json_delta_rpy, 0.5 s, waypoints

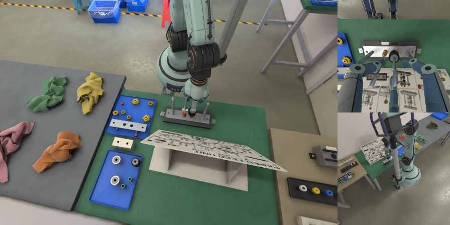R 257 98 909, 0 0 -100, 50 87 0, 43, tips 0 -30 147, 26 15 146, -25 15 146. Base. Camera 626 71 1484, -47 -11 -88, -18 98 -3

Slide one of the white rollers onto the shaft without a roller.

{"arm": {"position": {"x": 13.1, "y": -22.5, "z": 70.6}, "rotation": {"roll": 0.0, "pitch": 0.2, "yaw": 0.3}, "thumb": {"thumb_x": 0.0, "thumb_y": -0.1, "thumb_z": 0.0}, "index": {"index_x": -0.5, "index_y": -0.6, "index_z": -0.1}, "middle": {"middle_x": -0.3, "middle_y": 0.6, "middle_z": 0.0}}, "base": {"forward": 0.1, "left": -0.1, "turn_left": 0.0}}
